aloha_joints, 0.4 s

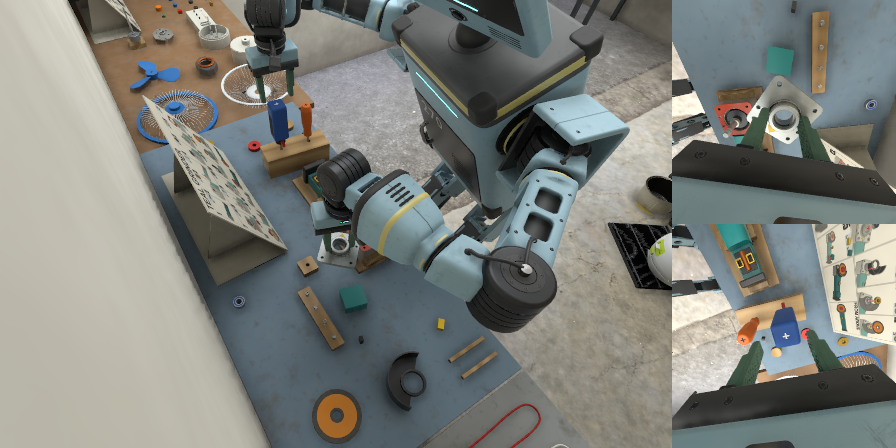R joints 123 51 -78 112 101 -104 -30, 453 -244 256, 0 0 -100, 100 4 0, 62. L joints 120 42 -90 113 -86 91 -30, 457 173 167, 0 0 -100, 98 -18 0, 41. Torso joints 417. Base. Camera 660 586 861, -25 -54 -81, -92 39 3
[2.089, 0.735, -1.576, 1.969, -1.506, 1.589, -0.519, 0.37, 2.142, 0.894, -1.369, 1.947, 1.764, -1.816, -0.521, 0.56, 0.417, 0.000, 0.000, 0.000]

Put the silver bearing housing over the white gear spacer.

[2.098, 0.706, -1.565, 2.102, -1.489, 1.589, -0.055, 0.28, 2.142, 0.894, -1.369, 1.947, 1.764, -1.815, -0.521, 0.56, 0.417, 0.000, 0.000, 0.000]
